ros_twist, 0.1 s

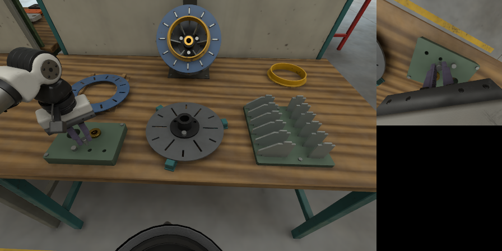R 643 181 87, 0 0 -100, -36 93 0, 14. Base. Camera 247 -20 499, 66 -18 -73, -26 -97 0

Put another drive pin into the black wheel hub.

twist: {linear: {x: 0.025, y: -0.155, z: 0.106}, angular: {x: -0.01, y: -0.02, z: 0.22}}
gripper: {position: 0.000}
cmd_vel: {linear: {x: 0.000, y: 0.000}, angular: {z: 0.00}}
